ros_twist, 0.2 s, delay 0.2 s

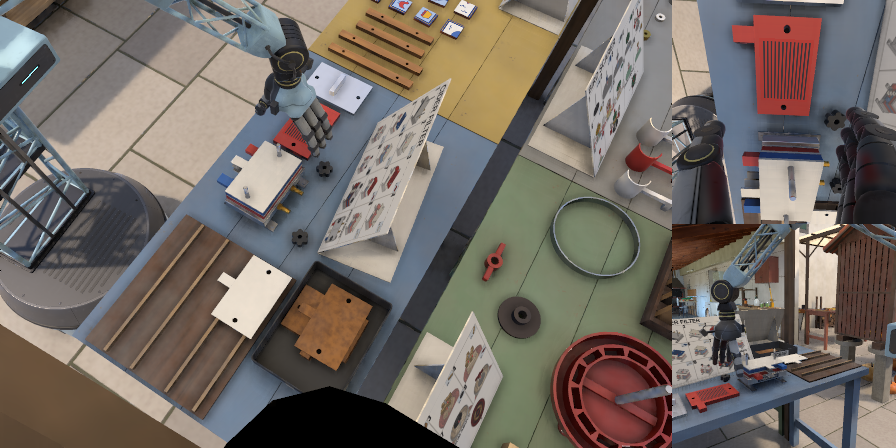R 687 394 104, -1 0 -100, 100 -8 -1, 152, tips 0 -93 176, 30 91 178, 0 90 178, -30 90 178. Base. Camera 1105 -264 1222, -16 38 -91, 89 45 3

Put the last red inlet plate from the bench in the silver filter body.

twist: {linear: {x: 0.018, y: 0.096, z: -0.049}, angular: {x: 0.01, y: 0.00, z: -0.02}}
gripper: {position: 0.152}
thumb: {thumb_x: 0.000, thumb_y: 0.000, thumb_z: 0.000}
index: {index_x: 0.000, index_y: 0.000, index_z: 0.000}
middle: {middle_x: 0.000, middle_y: 0.000, middle_z: 0.000}
ring: {ring_x: 0.000, ring_y: 0.000, ring_z: 0.000}
cmd_vel: {linear: {x: 0.000, y: 0.000}, angular: {z: 0.00}}
